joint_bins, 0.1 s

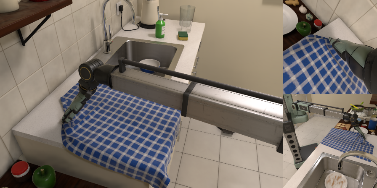R joints 56 89 227 227 8 -71 -25, 572 -721 932, -25 16 -95, 80 -52 -30, 30, tips 56 104 74, 27 143 96, 4 155 100, -18 145 97. Torso joints 669. Camera 680 -18 1564, -36 -72 -60, -89 45 0

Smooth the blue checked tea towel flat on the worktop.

128 128 128 128 128 128 128 79 128 128 128 128 128 128 128 127 129 128 128 128 128
